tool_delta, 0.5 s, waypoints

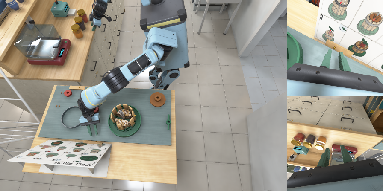R -410 808 991, -53 84 12, 20 26 -95, 34. L -356 992 244, 11 69 -71, -98 -5 -20, 24. Base. Camera 1051, -4 89 45, 100 4 0

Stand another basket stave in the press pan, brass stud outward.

R500500500 L507494520482517525500 B500500500
